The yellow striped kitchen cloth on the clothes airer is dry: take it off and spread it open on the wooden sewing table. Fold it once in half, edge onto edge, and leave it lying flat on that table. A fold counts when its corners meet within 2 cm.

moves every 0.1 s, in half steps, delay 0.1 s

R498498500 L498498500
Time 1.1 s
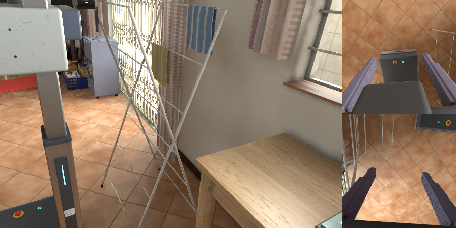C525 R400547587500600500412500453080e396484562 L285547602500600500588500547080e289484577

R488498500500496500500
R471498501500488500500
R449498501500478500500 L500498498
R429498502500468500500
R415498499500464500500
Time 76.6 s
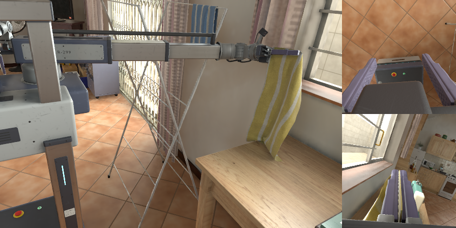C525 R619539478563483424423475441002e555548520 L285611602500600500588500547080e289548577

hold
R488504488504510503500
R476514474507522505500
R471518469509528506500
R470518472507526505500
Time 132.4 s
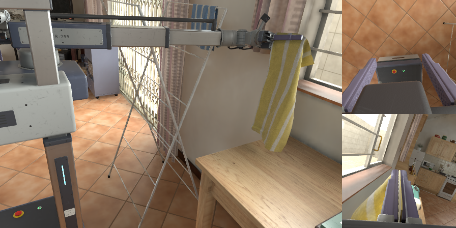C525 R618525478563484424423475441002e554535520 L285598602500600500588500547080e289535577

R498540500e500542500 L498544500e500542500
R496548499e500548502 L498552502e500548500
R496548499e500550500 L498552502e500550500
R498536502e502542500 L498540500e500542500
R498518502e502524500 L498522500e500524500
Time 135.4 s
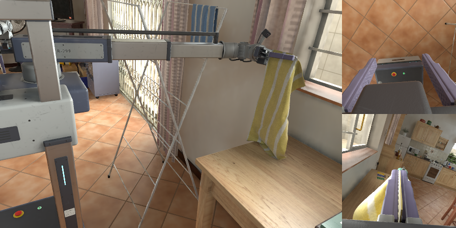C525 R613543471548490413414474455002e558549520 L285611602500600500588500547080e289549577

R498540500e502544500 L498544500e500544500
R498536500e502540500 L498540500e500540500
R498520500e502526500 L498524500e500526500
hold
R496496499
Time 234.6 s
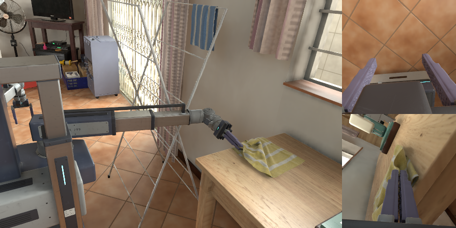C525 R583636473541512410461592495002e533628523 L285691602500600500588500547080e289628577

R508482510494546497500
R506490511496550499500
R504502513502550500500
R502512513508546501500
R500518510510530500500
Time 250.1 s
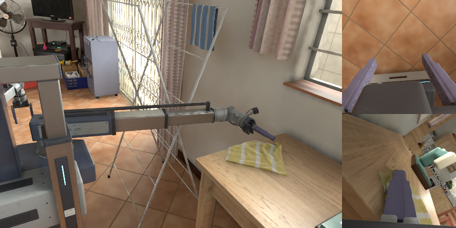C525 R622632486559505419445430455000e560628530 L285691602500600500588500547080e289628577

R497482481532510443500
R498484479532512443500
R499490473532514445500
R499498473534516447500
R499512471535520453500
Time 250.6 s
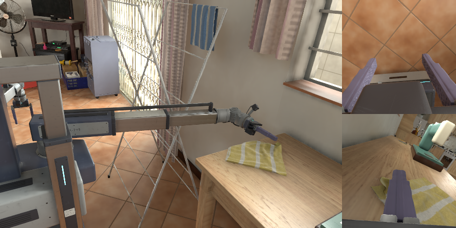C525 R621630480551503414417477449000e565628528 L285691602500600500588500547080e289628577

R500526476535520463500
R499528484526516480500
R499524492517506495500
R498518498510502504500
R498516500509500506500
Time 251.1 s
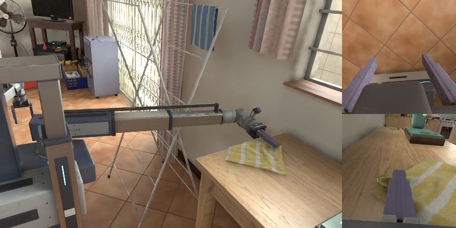C525 R622637477543513411410500456000e570628527 L285691602500600500588500547080e289628577

R498514502508500503500
R498510502506500503500
R498504500
hold
hold
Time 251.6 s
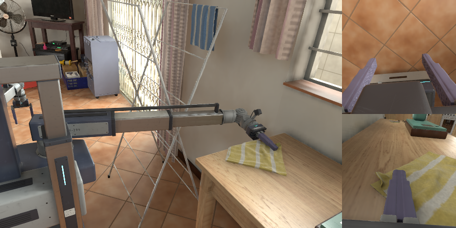C525 R622639477543517411410500456000e570628526 L285691602500600500588500547080e289628577

hold
R498494502
R498492502498498498500
R497490504498496498500
R499488504496496497500
R507490509498494500500
R511494516498492500500
R515496519500488500500
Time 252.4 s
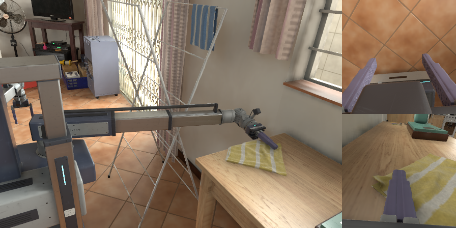C525 R623638478546515413412500453000e569628527 L285691602500600500588500547080e289628577

R517496519500488500500
R519496520500488500500
R517496519500488500500
R510498514502492500500
R503502507
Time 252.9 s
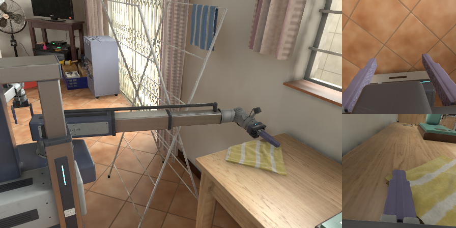C525 R627638483554515418417500445000e568628528 L285691602500600500588500547080e289628577

R501504504504498501500
R500502502
R500500500502500500500
hold
hold
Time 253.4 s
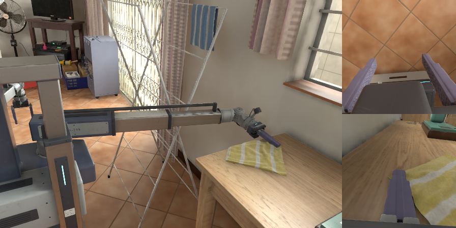C525 R627639483555517418417500444000e568628528 L285691602500600500588500547080e289628577

hold
R502500500
R506500499500498500500
R514500498500494500500
R519500497500492500500
R521500498502492500500
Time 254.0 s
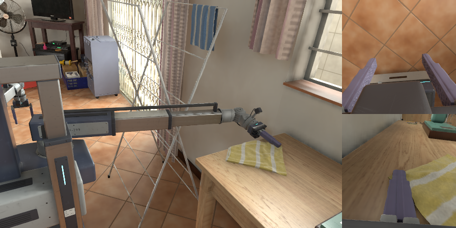C525 R629639483557517420418500442000e569628528 L285691602500600500588500547080e289628577

R519500497502494500500
R516500499502494500500
R513498498500496500500
R504486499496498497500
R492470501491498492500
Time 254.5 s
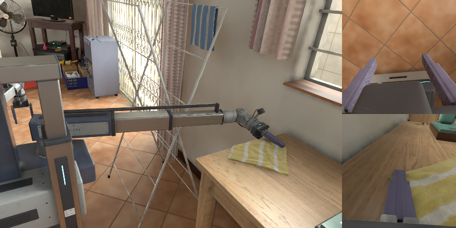C525 R633639483560517422421500439000e571628526 L285691602500600500588500547080e289628577

R470458507486496487500
R451454512486492487540
R440462516488490490540
R434472517491488492540
R432484517497488495540
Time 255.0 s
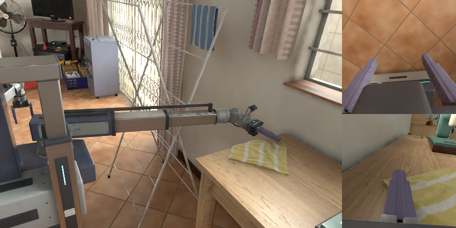C525 R624631486566504425425500434004e556628527 L285691602500600500588500547080e289628577

R431490512498486498540
R431492512498486500540
R431494512498486500540
R431496514500486500540
R432498515502486500536
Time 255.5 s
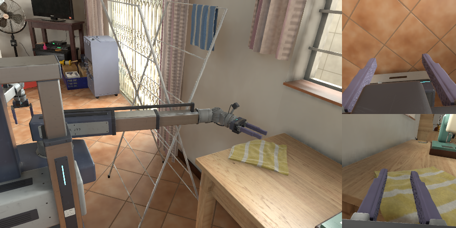C525 R607630489574502433433500426049e535628524 L285691602500600500588500547080e289628577

R443498512502490500500
R458498509500492500500
R477498504
R490498500500498500500
hold
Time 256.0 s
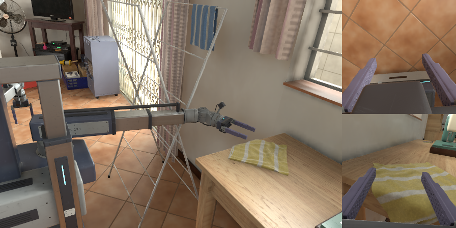C525 R597630491579503438438500421080e523628523 L285691602500600500588500547080e289628577

R500496500
hold
R501498496
R504500490502502500500
R509504481502502502500
R514510476503502505500
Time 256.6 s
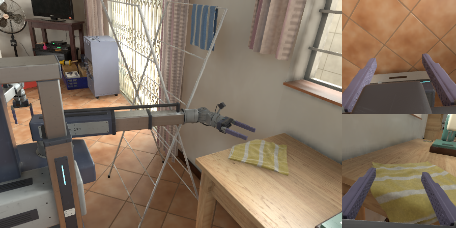C525 R598631490578504438438501422080e525628522 L285691602500600500588500547080e289628577

R517516473505504507500
R515522474508504510500
R510524479508504510500
R504522489507502509500
R500518498507500507500
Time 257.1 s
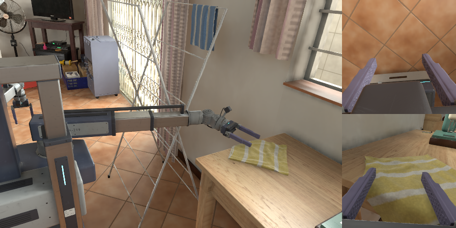C525 R601637484576513436436500424080e529628518 L285691602500600500588500547080e289628577

R498516500507500507500
R498512500505500505500
R498506500
R500500498502502500500
R503500494500508500500
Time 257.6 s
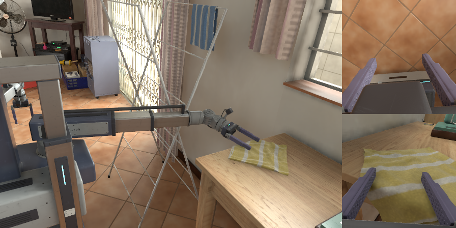C525 R601639484575518437435500424080e530628518 L285691602500600500588500547080e289628577

R508500491500514500500
R513500486500520500500
R515500482500526500500
R518500481500530500500
R515500484500528500500
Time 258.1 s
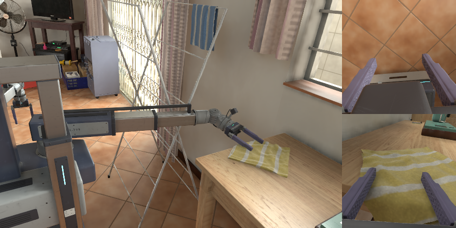C525 R604639481563518424423500436080e540628522 L285691602500600500588500547080e289628577

R510500488500524500500
R506500491500516500500
hold
hold
hold
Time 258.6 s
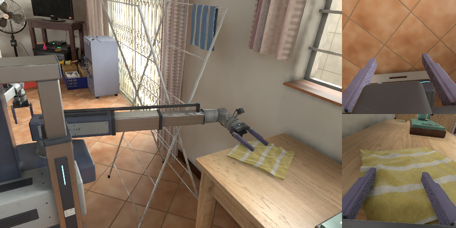C525 R606639479554518418416500445080e548628525 L285691602500600500588500547080e289628577

hold
hold
R504500499500502500500
R508500499
R516500499500504500500
R521500498500504500500
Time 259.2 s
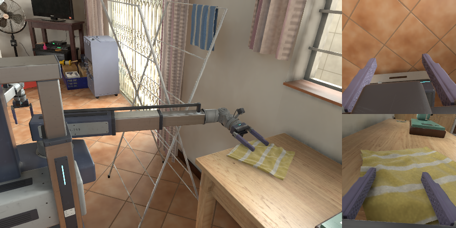C525 R607639479553518417416500446080e550628525 L285691602500600500588500547080e289628577

R525500498500506500500
R524500500
R524500500500504500500
R525500498500504500500
R525500498500506500500
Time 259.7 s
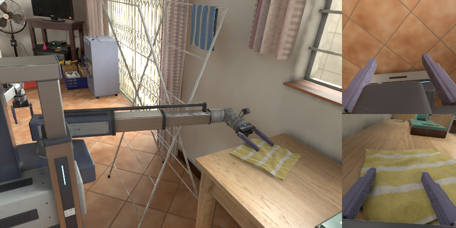C525 R613639479550518415414500449080e558628526 L285691602500600500588500547080e289628577

R524500500
R524500500500504500500
R522500500502504500500
R524500500502506500500
R522500500
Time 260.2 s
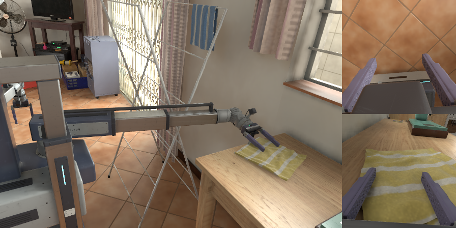C525 R618639479546518413412500453080e566628528 L285691602500600500588500547080e289628577

R520500500500504500500
R514500498
R510500500
hold
hold
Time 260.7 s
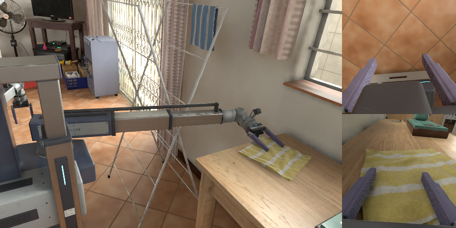C525 R622639479544517412410500455080e570628528 L285691602500600500588500547080e289628577

hold
R500492500498500500500
R498484502494498497500
R493472507491494494500
R487468514489490494500
R482474521493486495500
